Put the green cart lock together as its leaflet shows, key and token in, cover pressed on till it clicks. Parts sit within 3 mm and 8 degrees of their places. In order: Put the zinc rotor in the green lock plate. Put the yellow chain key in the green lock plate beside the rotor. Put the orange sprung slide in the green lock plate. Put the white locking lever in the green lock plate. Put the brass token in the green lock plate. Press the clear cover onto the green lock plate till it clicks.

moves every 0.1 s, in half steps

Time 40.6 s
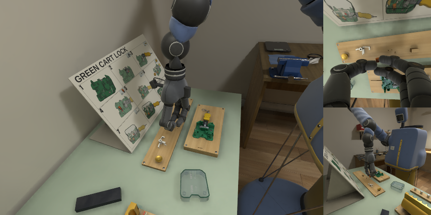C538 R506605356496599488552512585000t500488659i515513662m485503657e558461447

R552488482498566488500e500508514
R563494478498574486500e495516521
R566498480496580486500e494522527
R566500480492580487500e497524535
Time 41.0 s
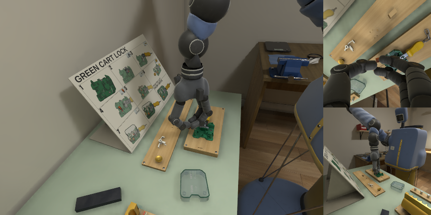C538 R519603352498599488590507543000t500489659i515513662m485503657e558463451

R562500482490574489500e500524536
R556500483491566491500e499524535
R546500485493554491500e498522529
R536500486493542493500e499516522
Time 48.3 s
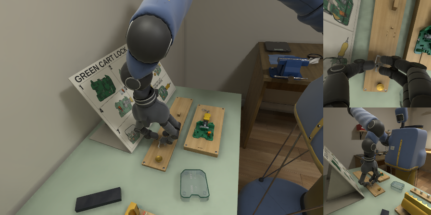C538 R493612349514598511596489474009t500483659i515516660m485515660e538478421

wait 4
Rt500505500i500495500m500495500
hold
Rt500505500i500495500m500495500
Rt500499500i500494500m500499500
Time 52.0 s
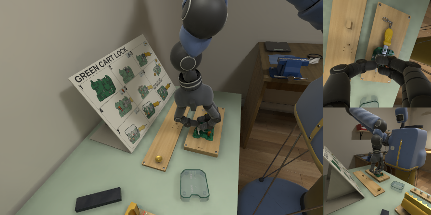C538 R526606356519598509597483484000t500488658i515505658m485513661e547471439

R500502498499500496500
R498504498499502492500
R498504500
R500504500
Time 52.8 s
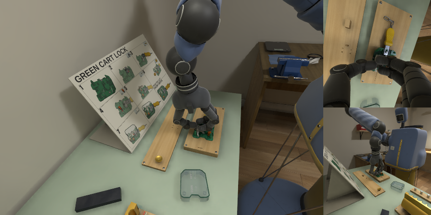C538 R526608356523597508596479483000t500488658i515505658m485513661e545474439

R502506498
R501504496
R502502498
R502502498
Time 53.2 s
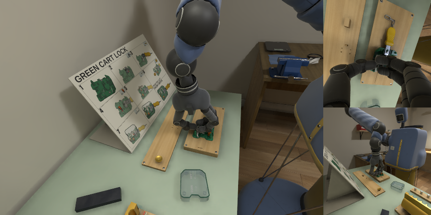C538 R526609356522597508596479483000t500487660i515505658m485512661e545474439

hold
hold
hold
Rt500503498m500495497
Rt500500499m500500501
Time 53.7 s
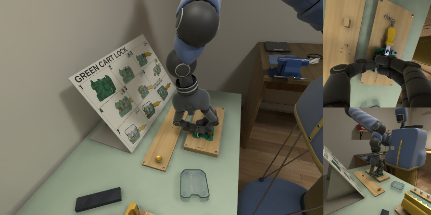C538 R526610356522597508596479483000t500487660i515505658m485512661e545475439

Rt500498500i500502500m500502500
Rt500497500i500503500m500503500
Rt500496500i500505500m500505499
Ri500506501m500503500
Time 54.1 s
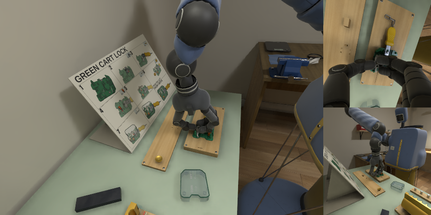C538 R526610356523597508596479483004t500484660i515507658m485514661e545475439

Rt500499500i500506502m500501500
Rt500500499i500505502m500499500
R502492498t500501499m500499499
R502480498e507486495
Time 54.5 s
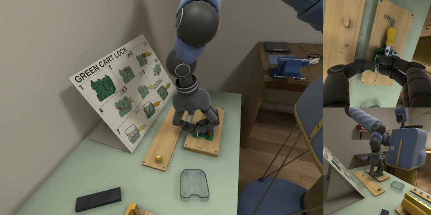C538 R526609356523597508596479483008t500483659i515513659m485515661e545474439

R495470493
R483464482498502502500
R462470467497506507500
R439486449498510511500
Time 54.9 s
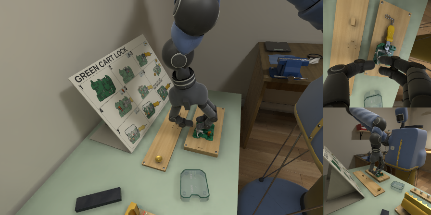C538 R521603352520598507596481481008t500484659i515514660m485515660e547471437

R425498437496514513500
R420502432494514513500e477518457
R423502433494514515500
R429500436494512515500
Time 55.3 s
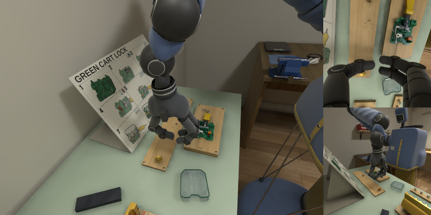C538 R504603338512599502595489472008t500484659i515514660m485515660e542474427

R439502445494510513500
R451508457496508511500
R462508467497506509500
R476508477499504506500
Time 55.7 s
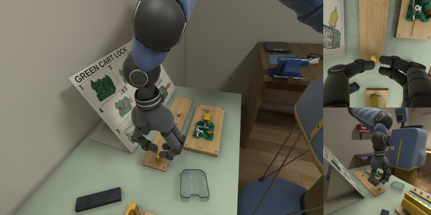C538 R492605328506600499594494466008t500484658i515514660m485515660e538478419

R488504488
hold
R502498498
hold
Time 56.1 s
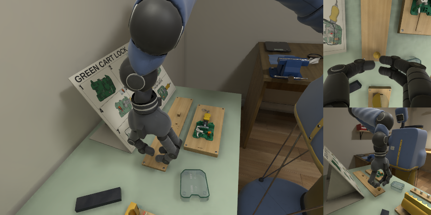C538 R491606327504600498594495465008t500484658i515514660m485515660e537479418

hold
hold
R502504502t500492500i500509500m500508500
R503510506t500491500m500509500
R505518507e496508503
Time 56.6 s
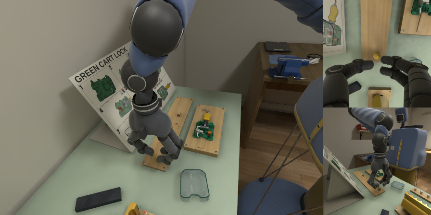C538 R491607327504600498594496465019t500478659i515520660m485520660e537480419

R506524509t500497500
R505524507m500501500
R503520506
R502514502
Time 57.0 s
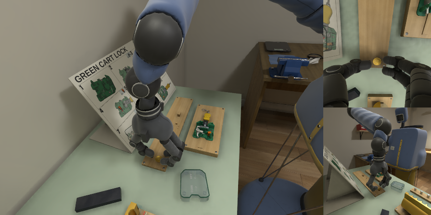C538 R492612329504600498594496465025t500475658i515523660m485523660e536482420

R502510498
hold
R502500498
hold
hold
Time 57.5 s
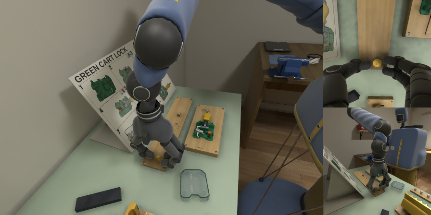C538 R492614329504600498594496465025t500475659i515523660m485523660e536483420

hold
Rt500506500i500496500m500495500
hold
Ri500496500m500495500
Rt500503500i500496500m500495500
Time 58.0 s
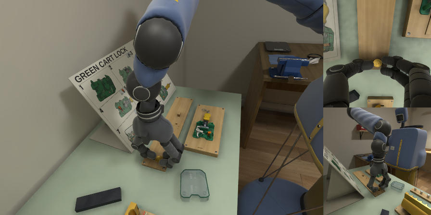C538 R492614329504600498594496465015t500481659i515519660m485519660e536483420

Rt500502500i500496500m500495500
Rt500503500i500496500m500495500
Rt500503500i500496500m500495500
Rt500500499i500499500m500499499
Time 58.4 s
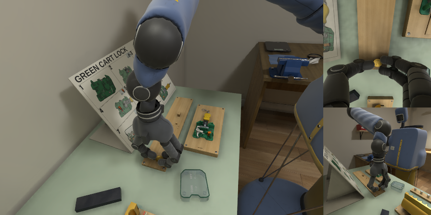C538 R492614329504600498594496465010t500482659i515516660m485514661e536483420

Rt500501498i500499499m500499499
Rt500502497i500498498m500498498
R502496498t500504498i500497499m500497499
R502490498i500497499
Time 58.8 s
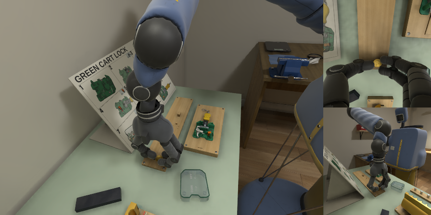C538 R492614329504600498594496465011t500482658i515516660m485514660e536483420

R502484500
R502482500
R502486498m500497498
hold
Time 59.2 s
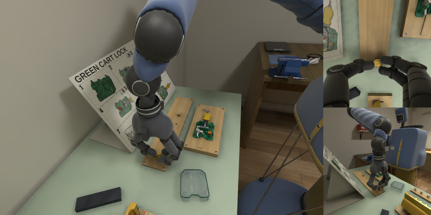C538 R492611329504600498594496465010t500482658i515516660m485515660e537481421

hold
hold
R517496505
R538494512
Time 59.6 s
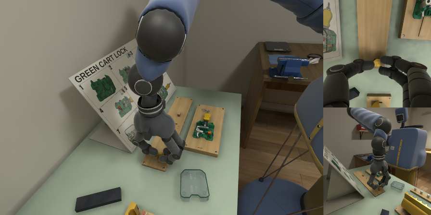C538 R494611330504600498594496465010t500482658i515516660m485515660e537481422

R562496521
R579496526e515488542
R586498529e517486544
R583498527
